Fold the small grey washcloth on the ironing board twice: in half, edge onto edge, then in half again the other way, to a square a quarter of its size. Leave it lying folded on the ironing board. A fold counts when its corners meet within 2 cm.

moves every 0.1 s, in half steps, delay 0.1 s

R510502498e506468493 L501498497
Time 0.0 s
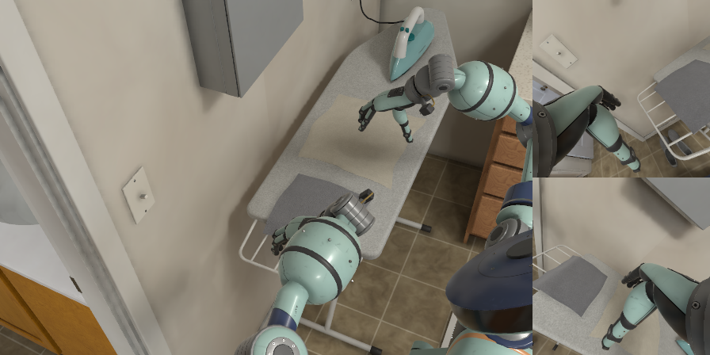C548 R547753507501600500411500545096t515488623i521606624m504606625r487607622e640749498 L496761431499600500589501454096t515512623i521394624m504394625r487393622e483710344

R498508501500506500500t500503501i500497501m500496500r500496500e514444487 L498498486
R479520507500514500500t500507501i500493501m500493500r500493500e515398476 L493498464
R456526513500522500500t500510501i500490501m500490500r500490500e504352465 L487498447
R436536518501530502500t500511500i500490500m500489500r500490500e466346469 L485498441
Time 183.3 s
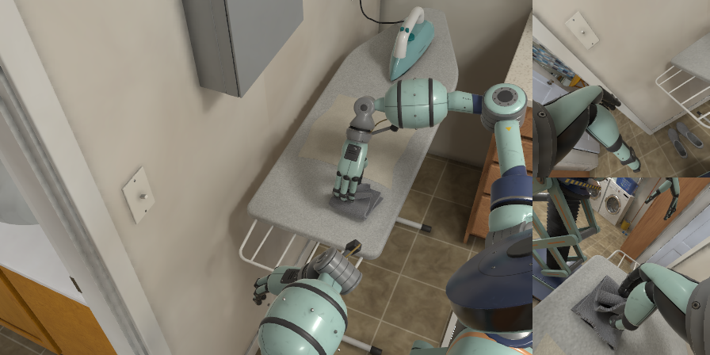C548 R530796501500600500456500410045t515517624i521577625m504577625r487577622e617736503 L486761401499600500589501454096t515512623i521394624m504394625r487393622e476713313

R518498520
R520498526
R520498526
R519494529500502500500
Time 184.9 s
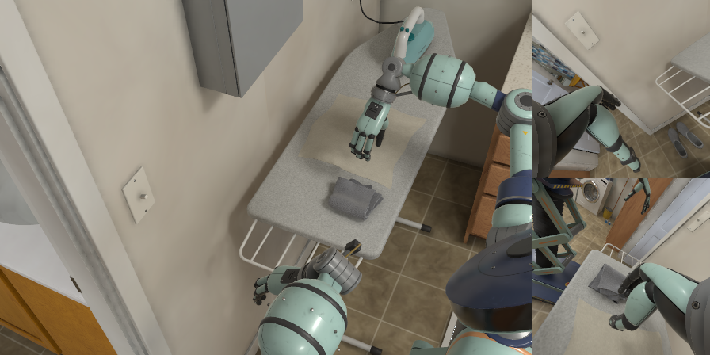C548 R544781522500600500435500424045t515517624i521577625m504577625r487577622e629741501 L486761401499600500589501454096t515512623i521394624m504394625r487393622e476713313

R541466469500536500500
R540468467500534500500
R536472468497532499500
R529478476497522499500
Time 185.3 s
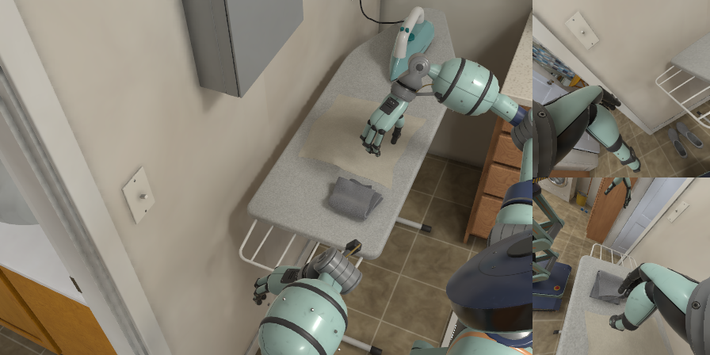C548 R551774517500600501418500443045t515517624i521577625m504577625r487577622e639754499 L486761402499600500589501454096t515512623i521394624m504394625r487393622e476713313

R519486485500514500500
R511492491500506500500
hold
hold
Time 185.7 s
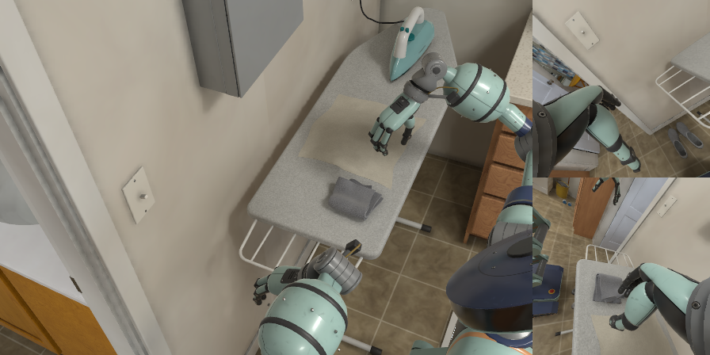C548 R555771513500600501411500454045t515517624i521577625m504577625r487577622e642761497 L486761401499600500589501454096t515512623i521394624m504394625r487393622e476713313

hold
hold
R494502496499506498500t500502500i500499500m500499500r500498500
R482508495499516498500m500500501
R471514493500524496500t501509499i500496500m500498500
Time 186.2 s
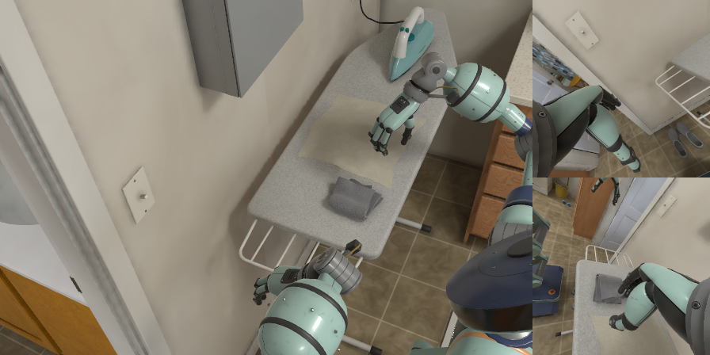C548 R555771513500600501411500454045t515517624i521577625m504577625r487577622e641760497 L486761401499600500589501454096t515512623i521394624m504394625r487393622e476713313

R461518491499532494500t500501500i500499500m500498500
R457518491499536494500t500505500i500497500
R457518493500536496500t500497500i500501500
R457518493502536495500t500497500
